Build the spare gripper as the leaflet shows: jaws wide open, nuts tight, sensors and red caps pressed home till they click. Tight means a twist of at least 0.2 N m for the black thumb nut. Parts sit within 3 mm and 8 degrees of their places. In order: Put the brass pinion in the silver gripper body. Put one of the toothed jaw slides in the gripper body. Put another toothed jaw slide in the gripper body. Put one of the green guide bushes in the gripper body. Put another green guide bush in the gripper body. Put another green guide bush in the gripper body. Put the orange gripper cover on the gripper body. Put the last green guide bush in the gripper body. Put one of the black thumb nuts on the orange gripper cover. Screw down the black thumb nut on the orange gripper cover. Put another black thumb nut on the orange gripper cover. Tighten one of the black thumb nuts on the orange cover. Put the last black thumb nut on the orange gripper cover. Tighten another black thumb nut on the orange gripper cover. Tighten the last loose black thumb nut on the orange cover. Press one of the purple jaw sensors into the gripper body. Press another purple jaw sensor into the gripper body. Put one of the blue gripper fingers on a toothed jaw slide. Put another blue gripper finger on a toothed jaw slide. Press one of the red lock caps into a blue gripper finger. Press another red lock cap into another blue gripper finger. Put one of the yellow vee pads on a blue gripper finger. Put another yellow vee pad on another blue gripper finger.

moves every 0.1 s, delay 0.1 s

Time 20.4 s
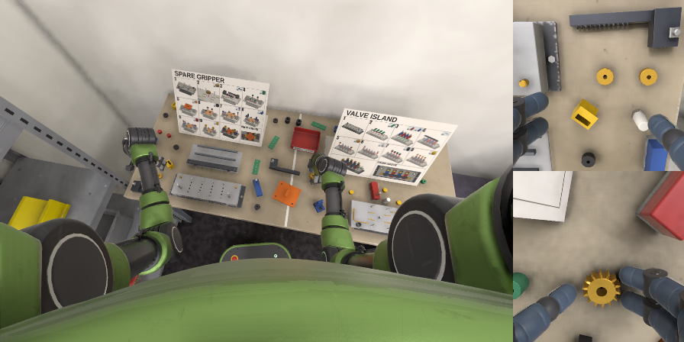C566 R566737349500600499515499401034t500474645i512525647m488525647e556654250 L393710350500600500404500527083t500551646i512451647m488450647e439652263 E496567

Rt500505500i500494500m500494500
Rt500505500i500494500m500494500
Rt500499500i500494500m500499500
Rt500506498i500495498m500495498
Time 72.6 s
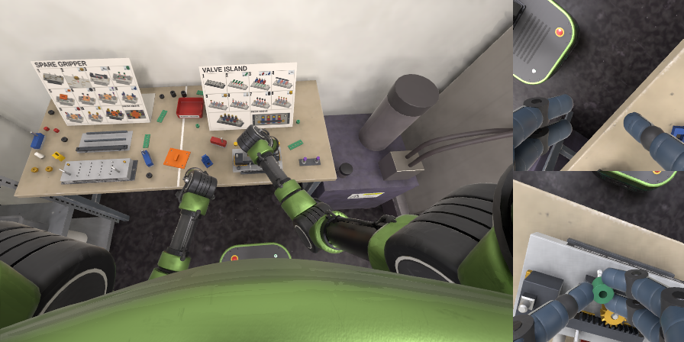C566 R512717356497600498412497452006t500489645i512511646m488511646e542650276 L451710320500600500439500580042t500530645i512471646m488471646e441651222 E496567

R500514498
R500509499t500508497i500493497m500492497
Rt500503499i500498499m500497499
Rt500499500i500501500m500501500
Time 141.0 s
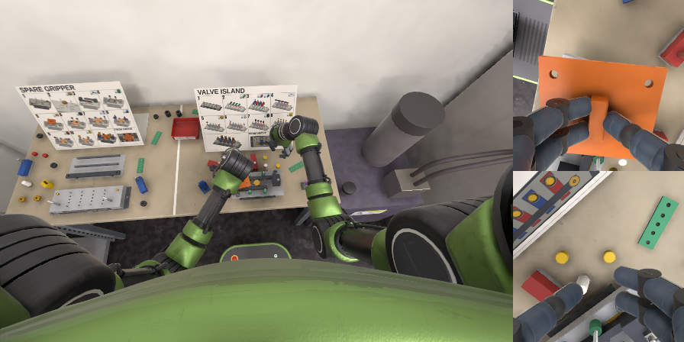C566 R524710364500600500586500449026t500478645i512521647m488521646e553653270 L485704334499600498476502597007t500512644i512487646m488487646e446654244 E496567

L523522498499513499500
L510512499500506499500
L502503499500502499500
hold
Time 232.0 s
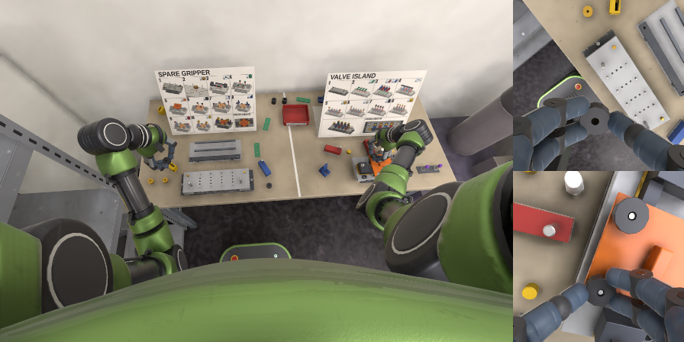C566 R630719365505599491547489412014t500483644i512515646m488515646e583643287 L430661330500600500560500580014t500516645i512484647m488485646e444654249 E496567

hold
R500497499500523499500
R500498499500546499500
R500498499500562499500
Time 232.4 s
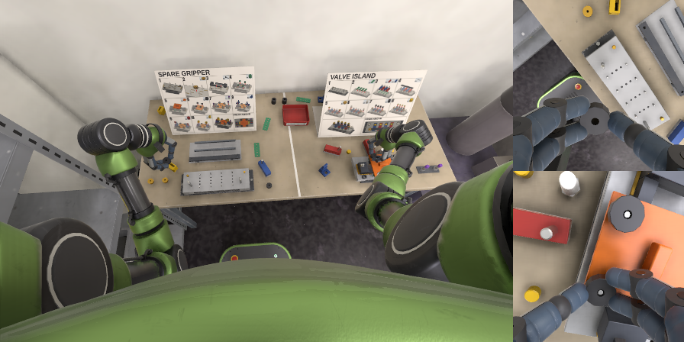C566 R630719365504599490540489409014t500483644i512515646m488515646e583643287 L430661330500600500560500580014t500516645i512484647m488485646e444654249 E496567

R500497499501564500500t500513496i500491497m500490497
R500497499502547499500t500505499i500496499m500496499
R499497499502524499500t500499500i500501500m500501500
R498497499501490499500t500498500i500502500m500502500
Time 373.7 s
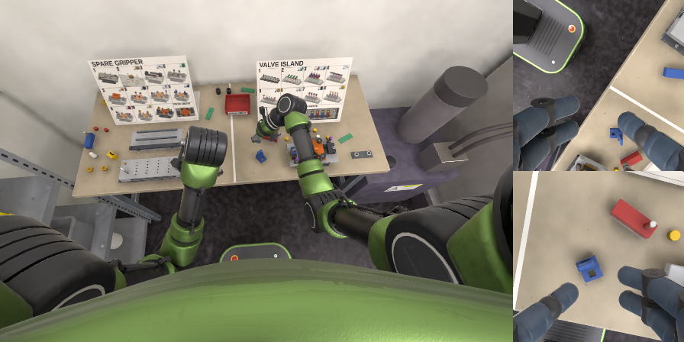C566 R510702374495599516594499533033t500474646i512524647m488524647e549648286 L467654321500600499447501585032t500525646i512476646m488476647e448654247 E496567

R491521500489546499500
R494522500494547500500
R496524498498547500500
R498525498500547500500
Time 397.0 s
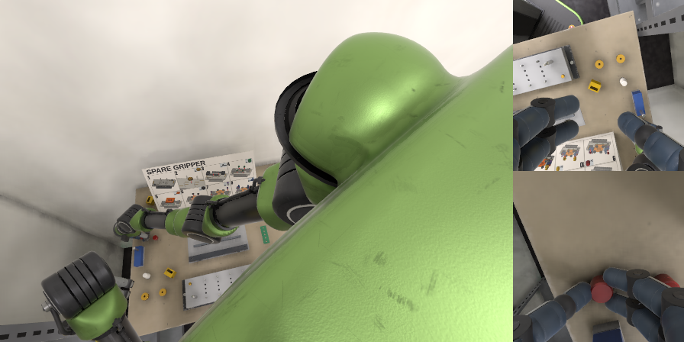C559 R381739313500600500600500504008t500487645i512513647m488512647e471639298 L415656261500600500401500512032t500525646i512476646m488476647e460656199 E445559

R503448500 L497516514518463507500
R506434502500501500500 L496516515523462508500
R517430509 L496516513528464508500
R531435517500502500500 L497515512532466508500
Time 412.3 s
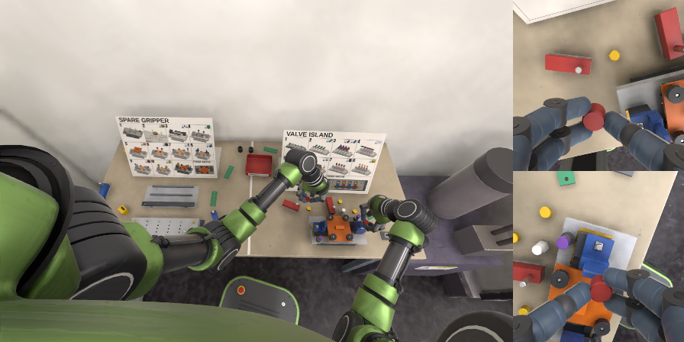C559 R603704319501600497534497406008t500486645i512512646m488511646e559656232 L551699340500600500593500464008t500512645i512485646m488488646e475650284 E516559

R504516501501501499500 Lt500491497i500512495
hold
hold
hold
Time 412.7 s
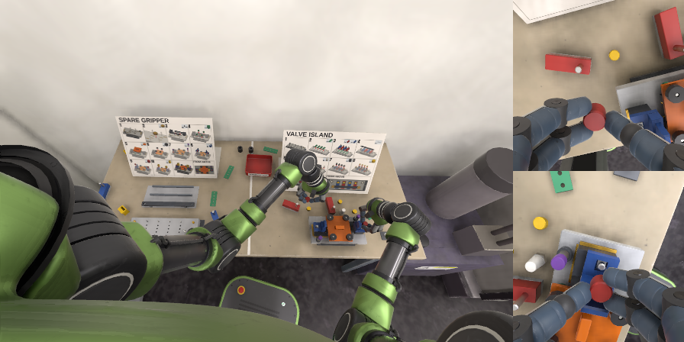C559 R606710320502600498533498406008t500486645i512512646m488511646e560656234 L551699340500600500593500464008t500513645i512486645m488489646e475650284 E516559

R503510499500500505500
R507519499499500510500
R507518499499500510500
R504511500
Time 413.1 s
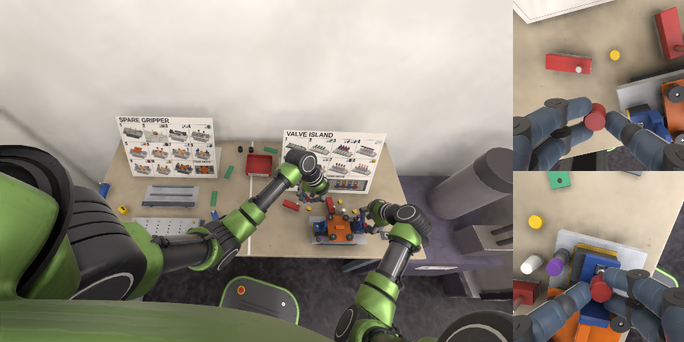C559 R607714320495600497533499406008t500486645i512512646m488511646e562656236 L552699340500600500593500464008t500513645i512486645m488489646e475650284 E516559

R500507499
R499509499
hold
Rt500508497i500491496m500495498
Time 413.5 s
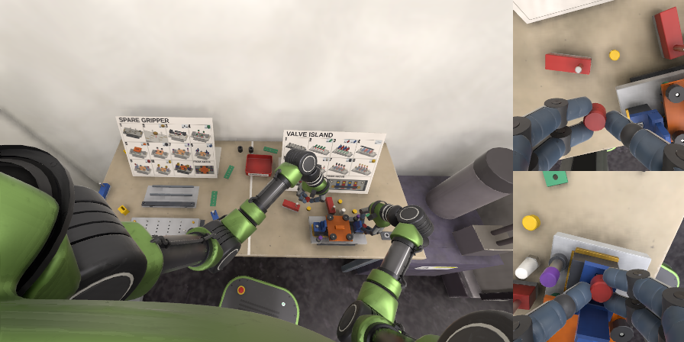C559 R608718320492600497533500406008t500487645i512512646m488511646e564656238 L551699340500600500593500464008t500513645i512486645m488489646e475650284 E516559

hold
hold
hold
hold
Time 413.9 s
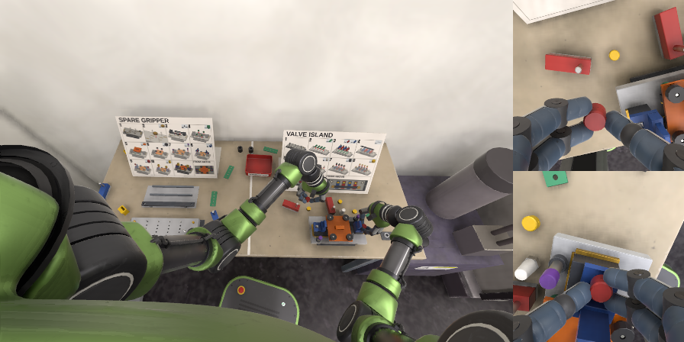C559 R607718320492600497533500406008t500486645i512513646m488511646e564656238 L551699340500600500593500464008t500513645i512486645m488489646e475650284 E516559

R498500499500500494500t500512495i500487495m500491497
R497502499500500489500t500514494i500486494m500490496 Lt500489496i500510496
R496503499500500490500
R497504500
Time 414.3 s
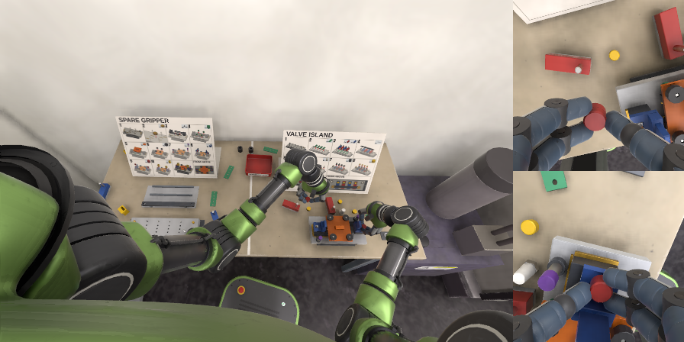C559 R607718320501600497533497406008t500487645i512512646m488511646e561656235 L551699340500600500593500464008t500513645i512486645m488489646e475650284 E516559

R498506499
R499508499t500515493i500485493m500488495
Rt500517492i500483492m500487494
Rt500518492i500481492m500485494
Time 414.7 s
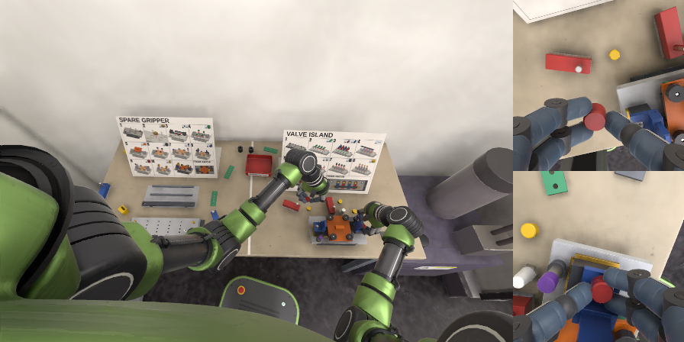C559 R608719320502600497533497405007t500488644i512513646m488511646e562656236 L552699340500600500593500464008t500513646i512486645m488489646e475650285 E516559

Ri500481491
Rm500484494
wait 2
R499501499
R499496498
hold
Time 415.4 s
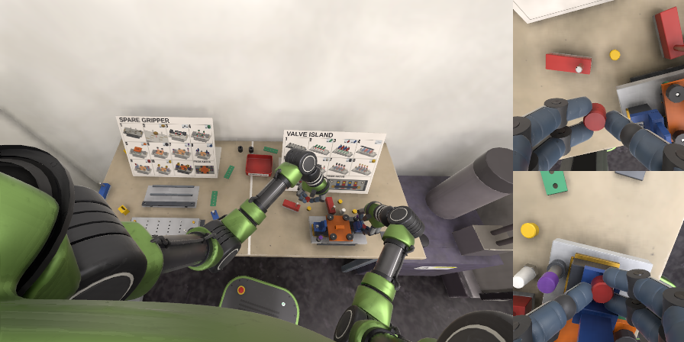C559 R607719320502600497532497405007t500487644i512512646m488511646e562656235 L552699340500600500593500464008t500513646i512486645m488489646e475650285 E516559

R499496499t500516493i500483492m500487494
R498496499500500499500t500513495i500486494m500490496
Rt500515494i500485493m500488495
Rt500517492i500483492m500486494
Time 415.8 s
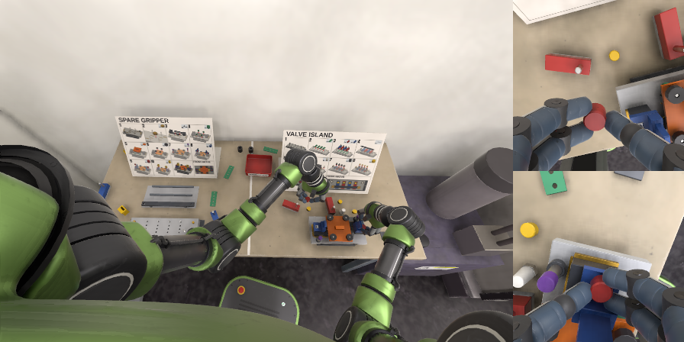C559 R607719320502600497532496405008t500487645i512512646m488511647e561656235 L551699339500600500593500464008t500513646i512486645m488489646e475650284 E516559

Rt500520491i500482492m500485494
hold
Rt500515494i500486494m500489495
Rt500505498i500495498m500496498
Rt500499500i500501500m500501500
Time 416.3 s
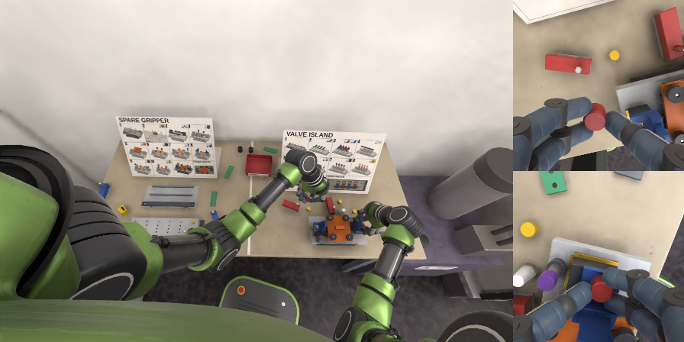C559 R607718320502600497532496405008t500487645i512512646m488511647e561656234 L551699339500600500593500464008t500513646i512486645m488489646e475650284 E516559

Rt500498500i500502500m500502500
Rt500497500i500503500m500503500
Rt500496499i500504499m500504499
Rt500494500i500506500m500508499
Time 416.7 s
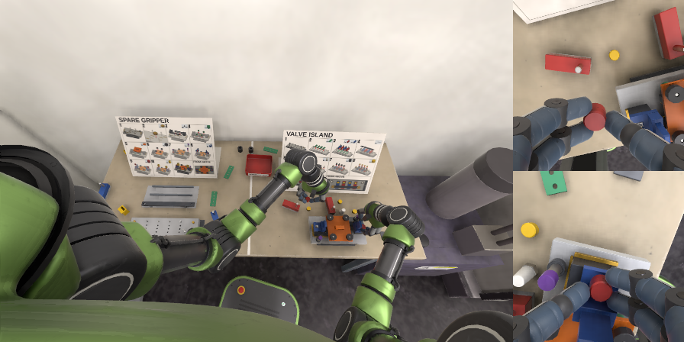C559 R607718320502600497532496405014t500484645i512515646m488514647e561656235 L551699340500600500593500464008t500513646i512486645m488489646e475650284 E516559

Rt500493500i500504500
Rm500504500
Rt500495500
R499496499 L500500497500502500500
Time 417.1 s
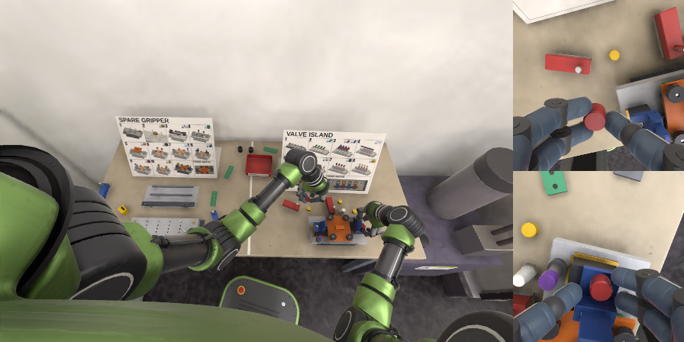C559 R607718320502600497532496405026t500476645i512519646m488521646e561656235 L551699340500600500593500464008t500513646i512486645m488489646e475650284 E516559

R499476499t500499500 L505503488501514500500
R499455499t500502500 L510506477502528500500
R500449499502500501500t500504500 L514508469502538501500
R500456499503500502500 L516509467502542501500
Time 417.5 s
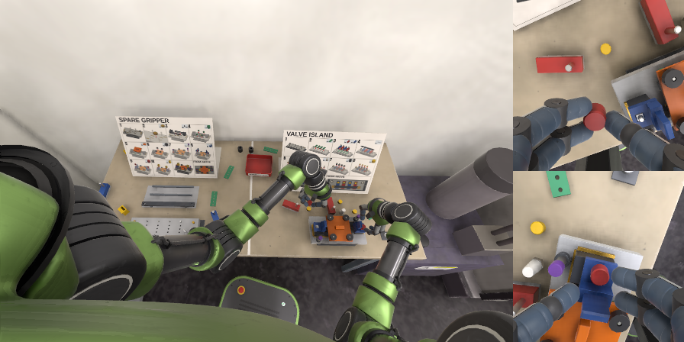C559 R607709320503600497533496406027t500476645i512519646m488520646e561656234 L554701335500600501584501446008t500513646i512486645m488489646e476650284 E516559

R499473499 L517510467502542502500
R499487499 L516513467502541502500
R499496499500500501500 L514518471501533502500
L510522477500523501500
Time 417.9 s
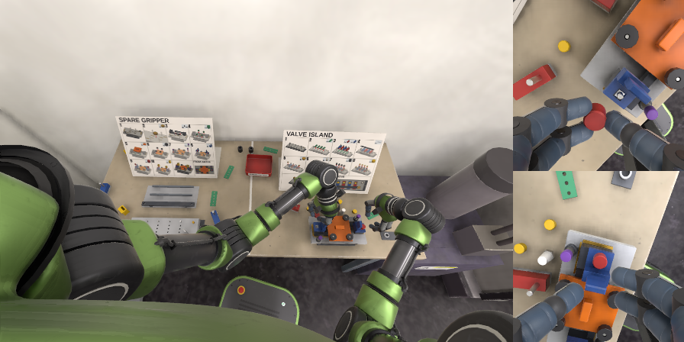C559 R607700320501600500533499405024t500479645i512519646m488520646e561656235 L560705324499600505547505412008t500513646i512486645m488489646e482648285 E516559

L506517486500513501500
L502509493
hold
Lt500488495i500509497m500508497
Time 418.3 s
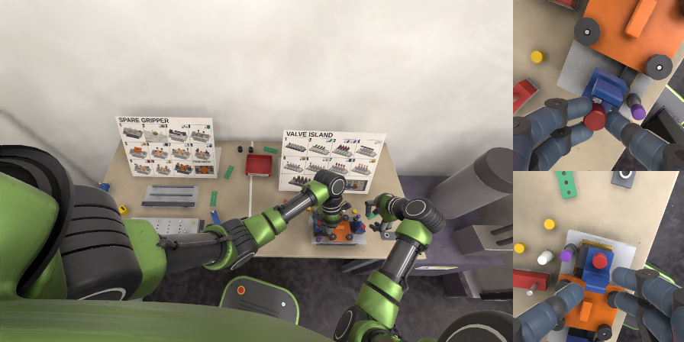C559 R607700320500600500533500405024t500479645i512519646m488520646e561656235 L562710319498600505532505406008t500513646i512486645m488489646e486646284 E516559

hold
L498501500499499498500
L498510501497500492500
L497518502495500487500
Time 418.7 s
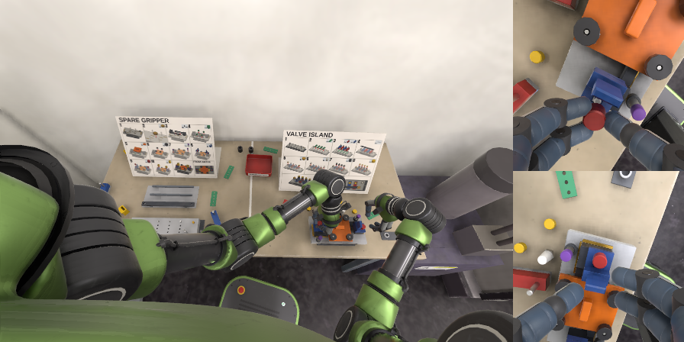C559 R607700320500600500533500405024t500479645i512519646m488520646e561656235 L562711319500600504533504406008t500512645i512486646m488489646e486647284 E516559

L496518502496500488500
L497511501
L498507499
L499506499
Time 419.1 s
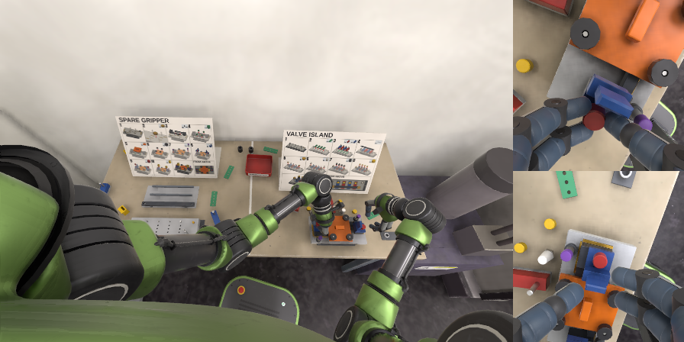C559 R607700320500600500533500405024t500479645i512519646m488520646e561656235 L562716320511599500533496406008t500512645i512485646m488489646e482648284 E516559

hold
hold
hold
hold
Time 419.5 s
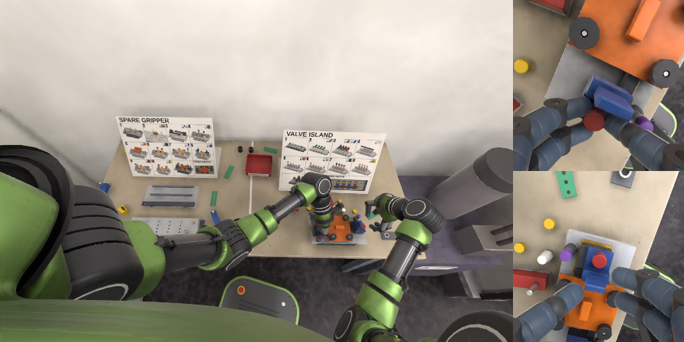C559 R607700320500600500533500405024t500479645i512519646m488520646e561656235 L562717320512599500533496406008t500512645i512485646m488489646e482648285 E516559

L499495499500500503500
L500488499500500506500
L501481499500500508500
L500479499500500508500t500490496i500511496
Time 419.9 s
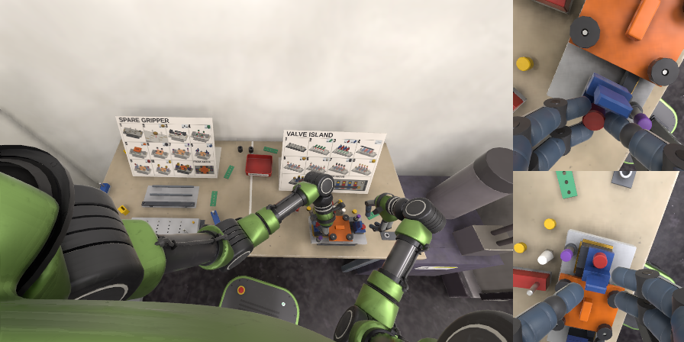C559 R607700320500600500533500405024t500479645i512519646m488520646e561656235 L562715320507600500533498406008t500512645i512485646m488489646e483648285 E516559

L499484499501500506500
hold
hold
hold
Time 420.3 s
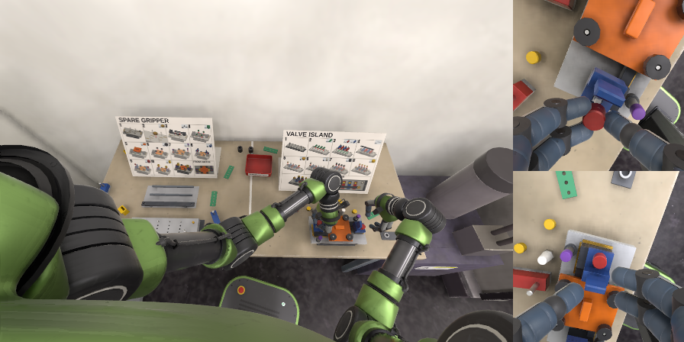C559 R607700320500600500533500405024t500479645i512519646m488520646e561656235 L562710320501600501533500406008t500512645i512485646m488489646e486646285 E516559

hold
L499510499501500495500
L498519498503500491500
L497520497502500492500
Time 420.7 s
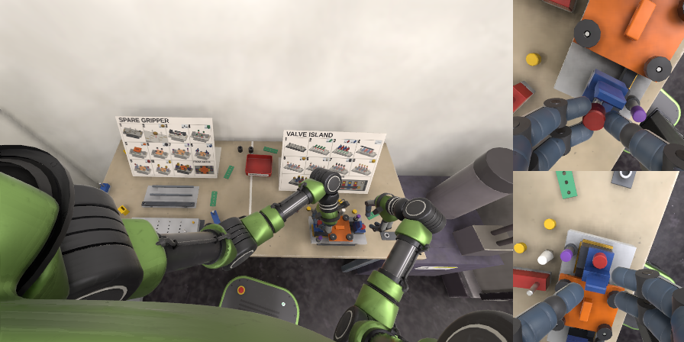C559 R607700320500600500533500405024t500479645i512519646m488520646e561656235 L562713320505600502533500406008t500512645i512485646m488489646e484647284 E516559

L497512498
L499507499
L499506499
hold
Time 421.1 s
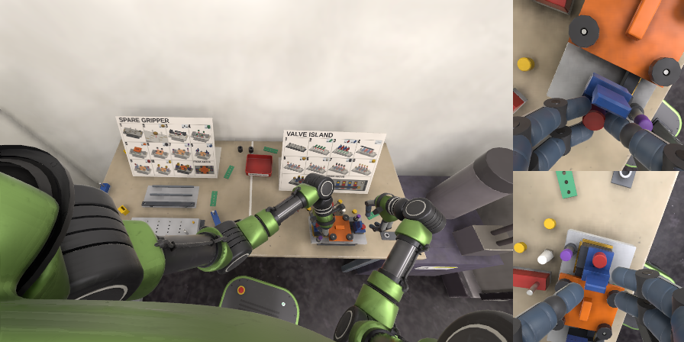C559 R607700320500600500533500405024t500479645i512519646m488520646e561656235 L562717320509600503533500406008t500512645i512485646m488489646e483648284 E516559

L499502499
hold
hold
L499495500501500502500
L500487499501500505500
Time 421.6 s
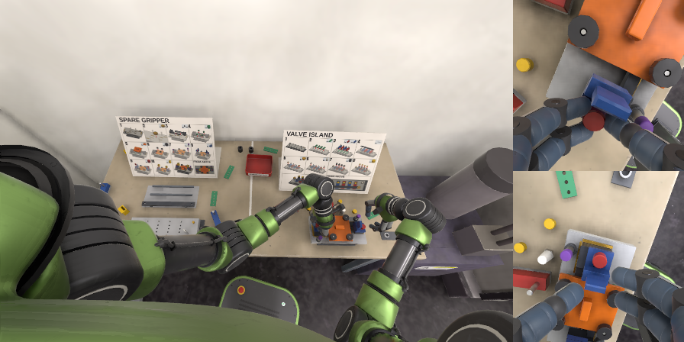C559 R607700320500600500533500405024t500479645i512519646m488520646e561656235 L562717320509600503533500406008t500512645i512485646m488489646e483648284 E516559

L501481499500500508500
L501479499500500508500
L500484500500500506500
L499492499
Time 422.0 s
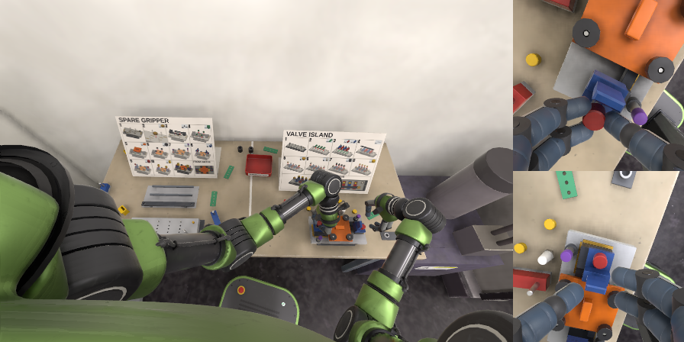C559 R607700320500600500533500405024t500479645i512519646m488520646e561656235 L562711320500600503533503406008t500512645i512485646m488489646e486647285 E516559

hold
hold
hold
L498509500500500494500
L497518501500500489500
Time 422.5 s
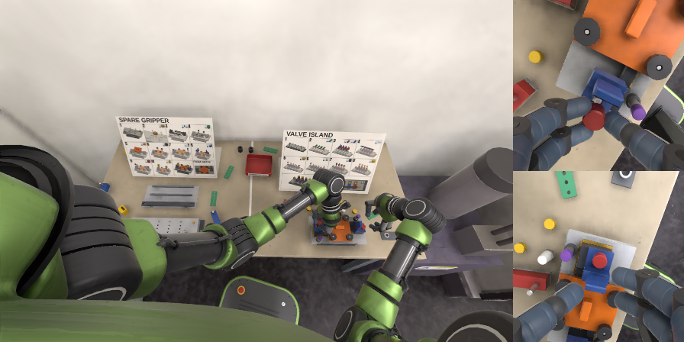C559 R607700320500600500533500405024t500479645i512519646m488520646e561656235 L563710320499600503533503406008t500512645i512485646m488489646e486647285 E516559

L496519500500500489500
L497512500
L498507500
L499506499
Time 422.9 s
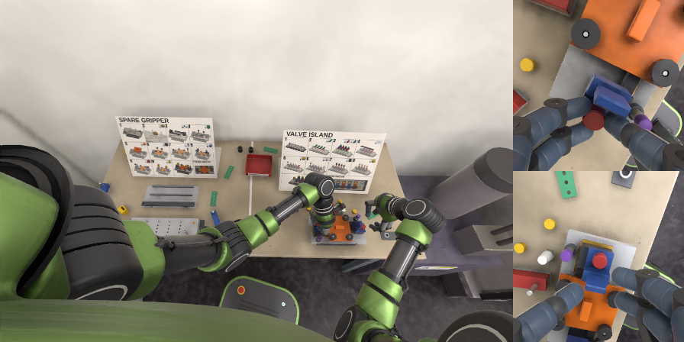C559 R607700320500600500533500405024t500479645i512519646m488520646e561656235 L562716320510599503533500406008t500512645i512485646m488489646e482648283 E516559

hold
hold
hold
L499495499500500503500
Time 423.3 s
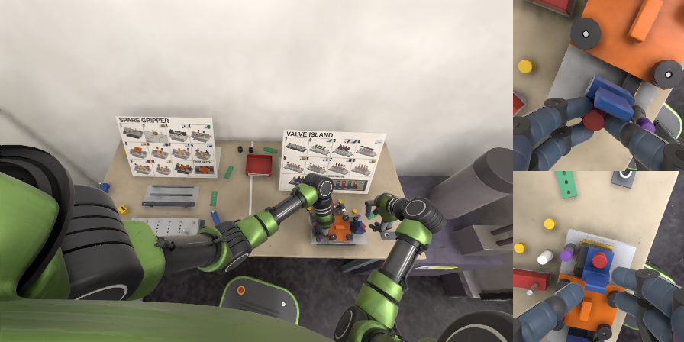C559 R607700320500600500533500405024t500479645i512519646m488520646e561656235 L562717320510599504533500406008t500512645i512485646m488489646e482648284 E516559

L500487498500500506500
L501481498500500508500
L500479499500500508500
L500485499
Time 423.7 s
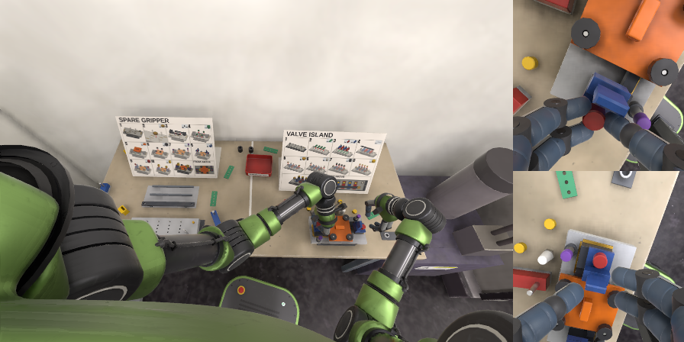C559 R607700320500600500533499405024t500479645i512519646m488520646e561656235 L562714320505600503533502406008t500512645i512485646m488489646e484647284 E516559

L499492499500500503500
hold
hold
hold
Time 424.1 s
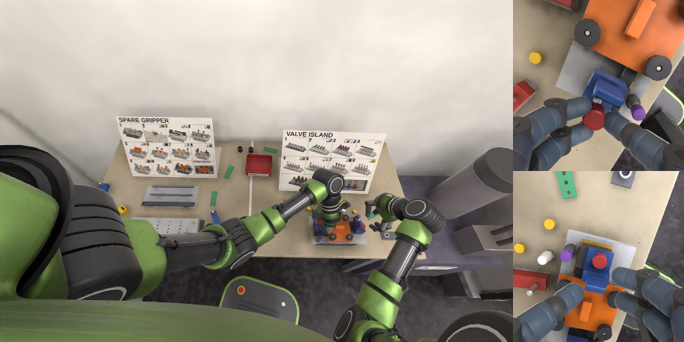C559 R607700320500600500533500405024t500479645i512519646m488520646e561656235 L562710320500600503533503406008t500512645i512485646m488489646e486646285 E516559

L498510499500500494500
L497519498501500489500
L496519498500500490500
L497512498
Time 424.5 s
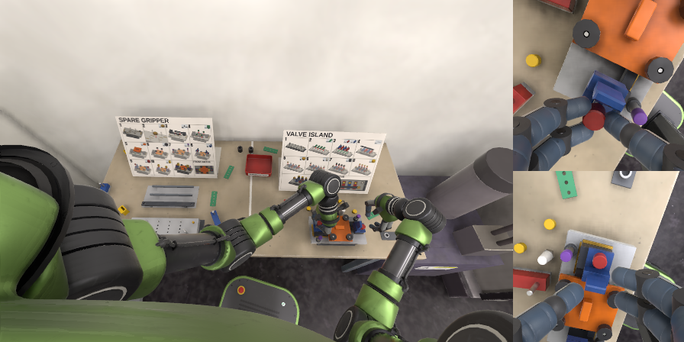C559 R607700320500600500533500405024t500479645i512519646m488520646e561656235 L562714319507600504533501406008t500512645i512485646m488489646e482648283 E516559

L498507499
L499506499
L500504500
hold
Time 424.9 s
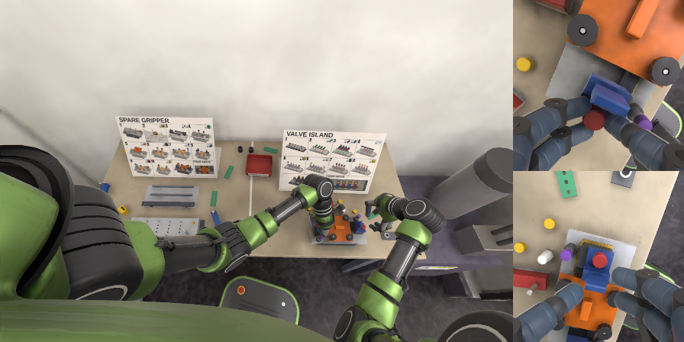C559 R607700320500600500533500405024t500479645i512519646m488520646e561656235 L562717319510599503533500406008t500512645i512485646m488489646e482648283 E516559

Li500512495m500507497
hold
hold
L500500500501500505500t500484493i500516493m500511496
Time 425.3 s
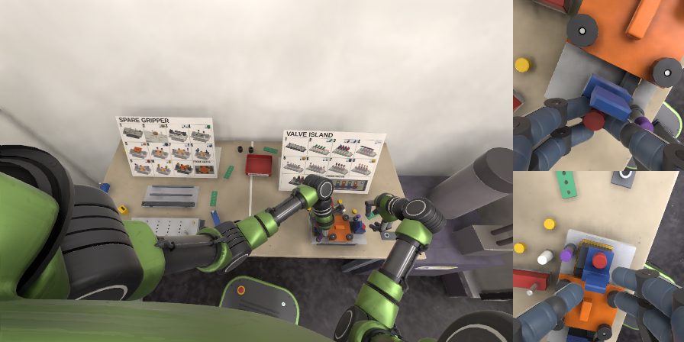C559 R607700320500600500533500405024t500479645i512519646m488520646e561656235 L562718319510599503533500406007t500512645i512486646m488489646e482648283 E516559

L501502500501500510500t500482491i500517492m500512495
L501503500501500510500t500481491i500518492m500513495
L500505500
L499506500
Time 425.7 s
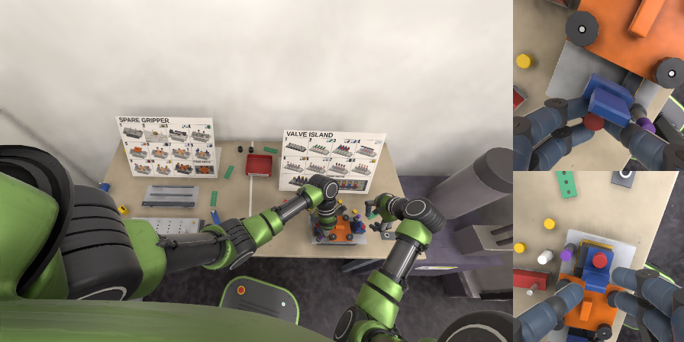C559 R607700320500600500533500405024t500479645i512519646m488520646e561656235 L562718320501600504533503406007t500512645i512486645m488490646e486646285 E516559

L499507500
hold
L498507501
hold
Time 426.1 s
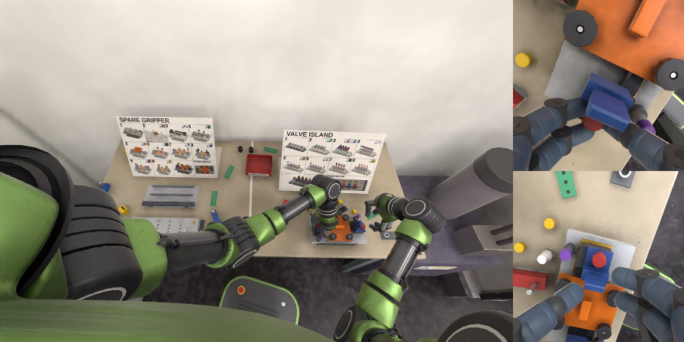C559 R607700320500600500533500405024t500479645i512519646m488520646e562656236 L563719320500600504533504406006t500511644i512486646m488490646e488646287 E516559

Lt500481490i500515494m500514493
hold
L498506501
L498501501
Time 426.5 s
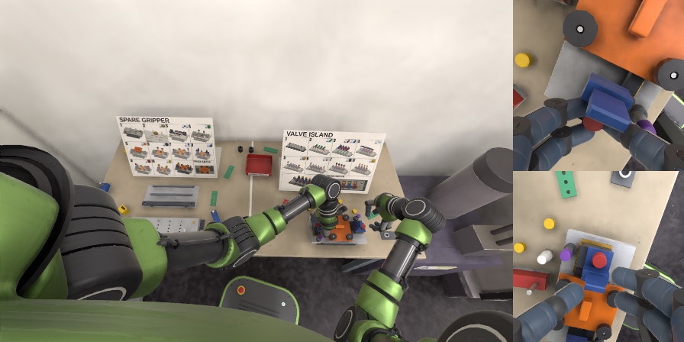C559 R607700321500600500533500405024t500479645i512519646m488520646e562656236 L563719320500600504533504406006t500511644i512486646m488490645e488646286 E516559

L498496501
L498495500
hold
hold
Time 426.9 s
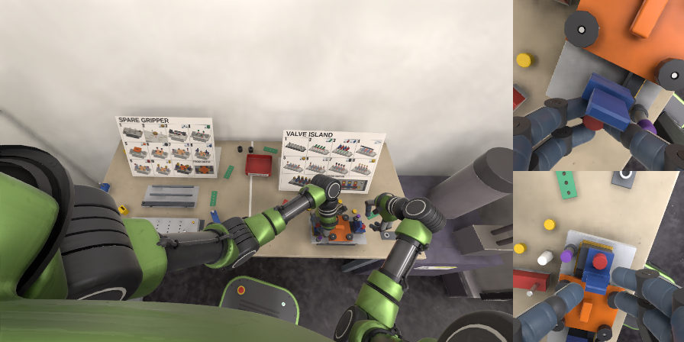C559 R607700320500600500533500405024t500479645i512519646m488520646e561656235 L562718319499600504533504406006t500512644i512486646m488491645e487646285 E516559

hold
Lt500485493i500511496m500510496
Lt500495498i500504499m500503499
Lt500501500i500499500m500499500
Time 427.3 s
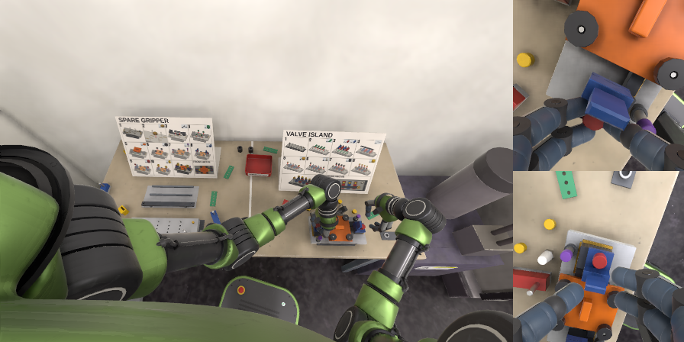C559 R607700320500600500533500405024t500479645i512519646m488520646e561656235 L562718319499600504533504406008t500513644i512485646m488490646e486646285 E516559

Lt500502500i500498500m500498500
Lt500503500i500497500m500497500
L499498500t500503500i500496500m500496500
hold
Li500500499
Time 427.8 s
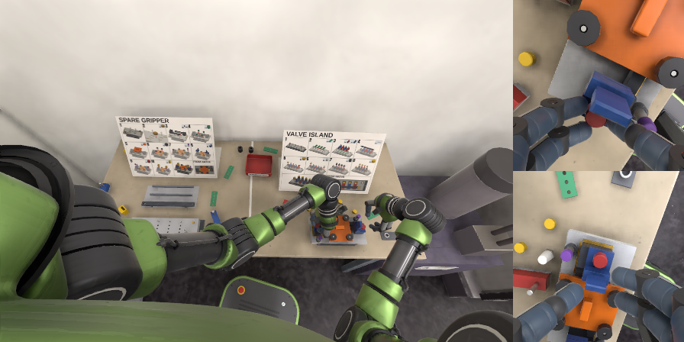C559 R607700320500600500533500405024t500479645i512519646m488520646e561656235 L562718320500600504533504406015t500517645i512481646m488487646e487646285 E516559

Lt500503500i500501500m500496500
Li500500501m500495500
R495499499500499500500 L498496499i500499500
R475498496500494500500 L494479500500499500500i500499500
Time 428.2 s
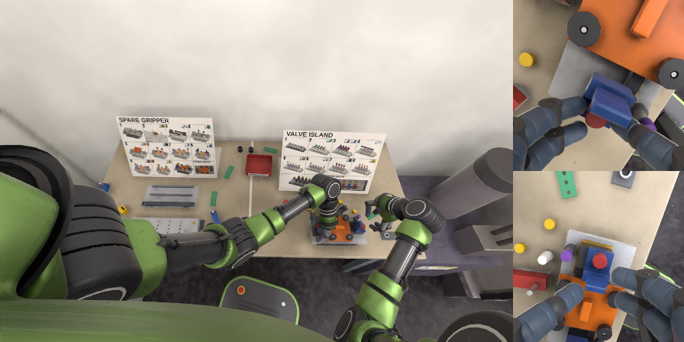C559 R607700320500600500533500405024t500479645i512519646m488520646e561656235 L562718320500600504533504406020t500519645i512481647m488482646e487646285 E516559

R451498492500487500500 L487461503500496500500
R432498488501482500500 L468458509499486499500t500501500
R424497487501480500500 L448466514499474499500m500500501
R422497486500480500500 L434475518499466499500
